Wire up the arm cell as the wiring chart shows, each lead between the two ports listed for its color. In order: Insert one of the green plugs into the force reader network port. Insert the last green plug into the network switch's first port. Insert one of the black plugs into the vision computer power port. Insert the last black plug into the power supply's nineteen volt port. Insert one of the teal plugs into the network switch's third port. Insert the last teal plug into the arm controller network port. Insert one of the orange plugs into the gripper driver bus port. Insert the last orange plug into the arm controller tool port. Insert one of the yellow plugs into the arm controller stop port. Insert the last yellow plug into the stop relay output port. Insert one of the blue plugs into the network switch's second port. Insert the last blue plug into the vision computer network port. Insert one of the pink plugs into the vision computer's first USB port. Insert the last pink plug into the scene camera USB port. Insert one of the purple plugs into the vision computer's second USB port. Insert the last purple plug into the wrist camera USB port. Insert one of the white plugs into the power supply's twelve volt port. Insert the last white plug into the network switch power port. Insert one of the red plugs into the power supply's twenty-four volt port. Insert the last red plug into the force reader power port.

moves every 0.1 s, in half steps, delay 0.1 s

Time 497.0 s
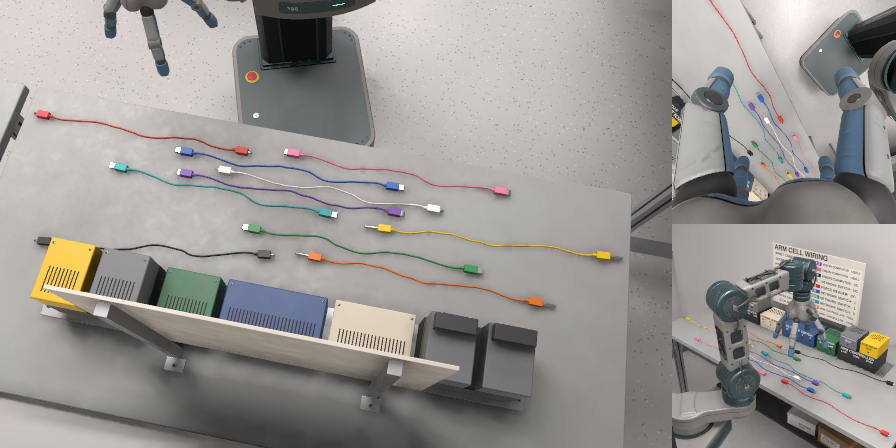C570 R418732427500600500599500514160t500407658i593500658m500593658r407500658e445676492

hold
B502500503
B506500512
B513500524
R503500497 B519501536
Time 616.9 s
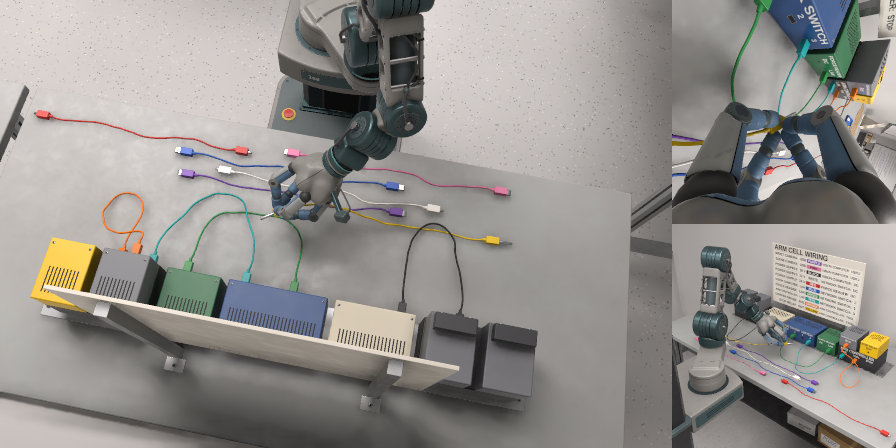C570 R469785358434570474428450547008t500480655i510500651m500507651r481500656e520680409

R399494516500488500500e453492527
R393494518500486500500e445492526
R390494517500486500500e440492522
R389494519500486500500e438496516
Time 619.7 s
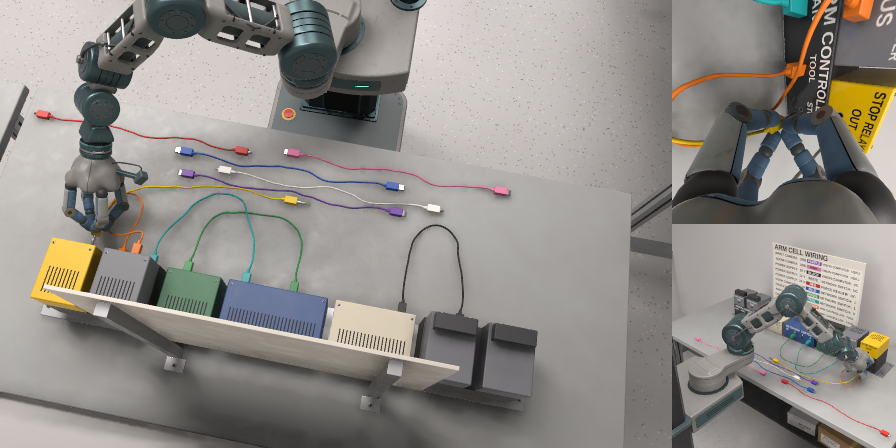C570 R375795351482571432419450470008t500480655i510500651m500507651r481500656e433702417

R495498503
R493500505500498500500
R495500506
hold
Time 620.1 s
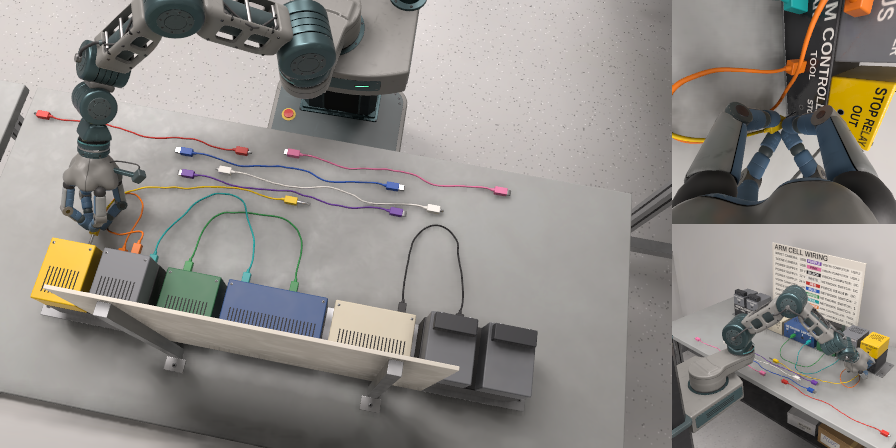C570 R374795352482571432419450469008t500480655i510500651m500507651r481500656e432702417

hold
R500500500
hold
R502500499
R504500492
R509502484501502502500
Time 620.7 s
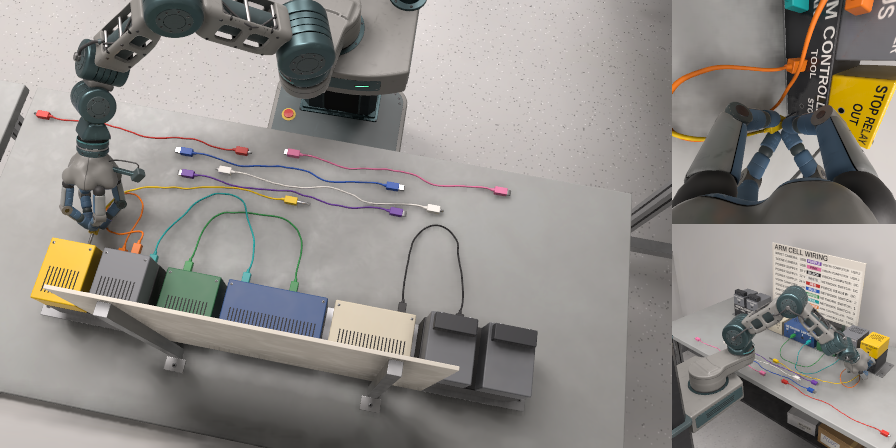C570 R374795352482571432419450469008t500480655i510500651m500507651r481500656e432702417

R507502485
R502500489
R497498492
R498500490
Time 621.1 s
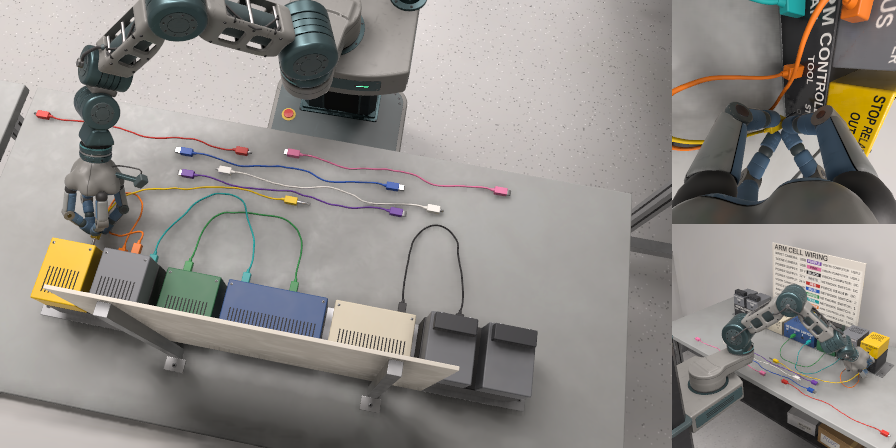C570 R375795349481571432419450470008t500480655i510500651m500507651r481500656e433702415

R498500490
R497500492
R497500492
R499498491
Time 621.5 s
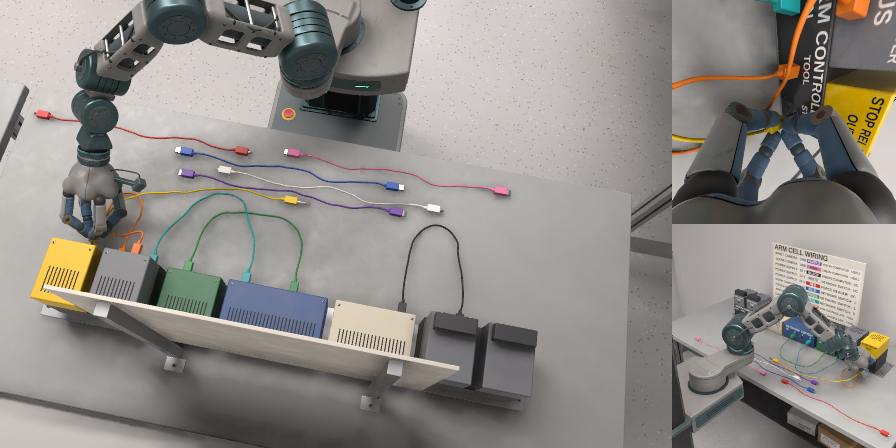C570 R374795347481571432419450470008t500480655i510500652m500507651r481500656e433703414

hold
hold
R500500500
hold
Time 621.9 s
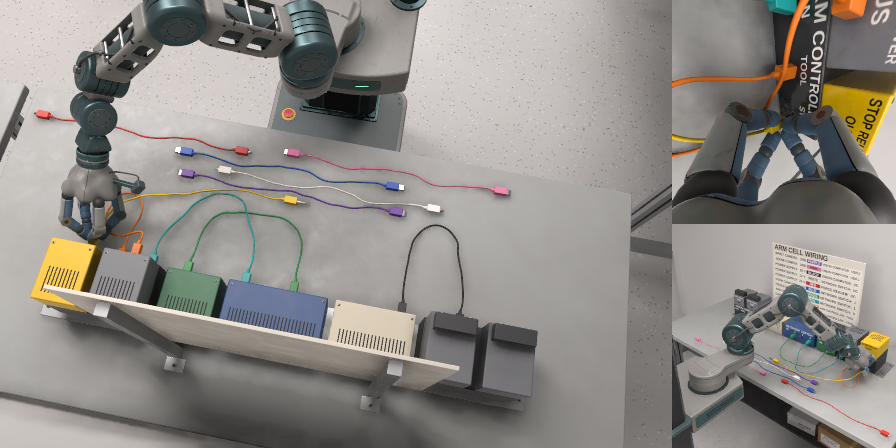C570 R374795346481571432419450470008t500480655i510500652m500507651r481500656e433703414

hold
R498500494
R498500487
R497500485
R497498482
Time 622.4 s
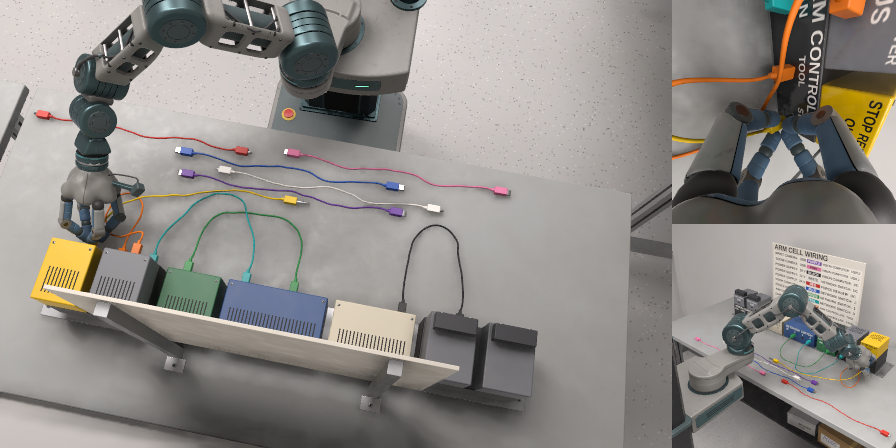C570 R374795344481571432419450470008t500480655i510500652m500507651r481500656e432704413

R497500478
R497502478500500500500
R495500479
R496502473
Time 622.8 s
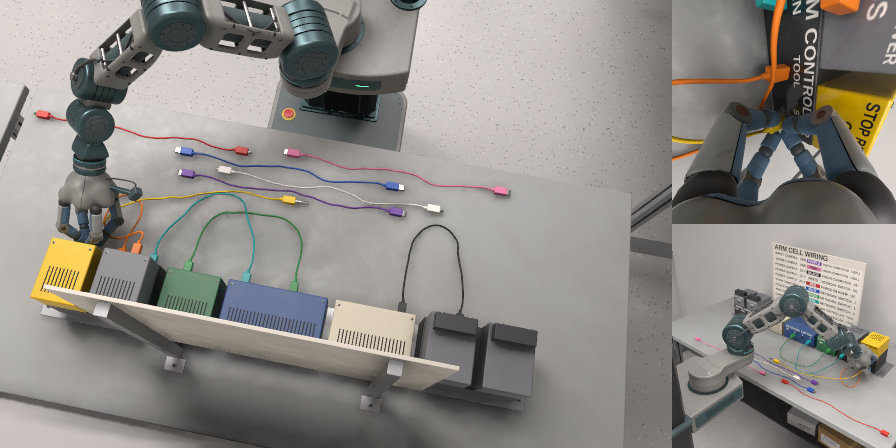C570 R373795342482572433418451470008t500480655i510500652m500507651r481500656e432704411

R496502469
R496502469
R498500480
hold
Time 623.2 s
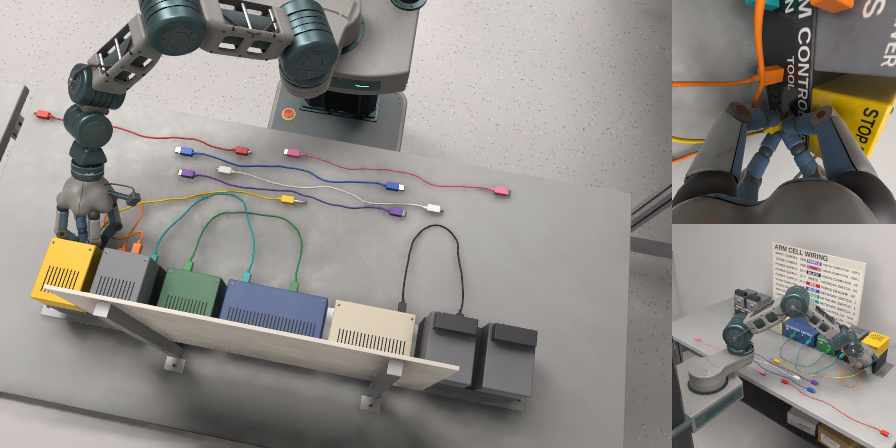C570 R373795340482572433418451470008t500480655i510500651m500507651r481500656e432705410

R499500488
R499498496
R500498500
R502498503
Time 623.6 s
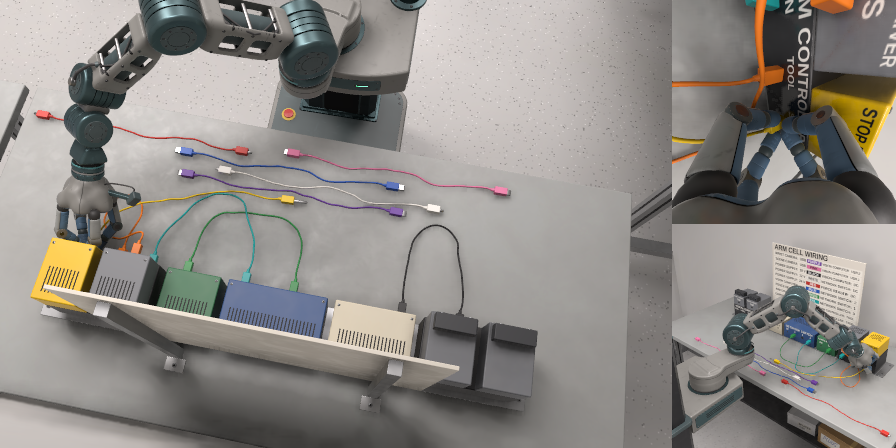C570 R373795340481572433419450470008t500480655i510500652m500507651r481500656e432705410

R502500503
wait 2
R501500502m500478483
R500500500t500516491i485500490m500487490r527500483
Rt500502498i504500500m500506501r507500495
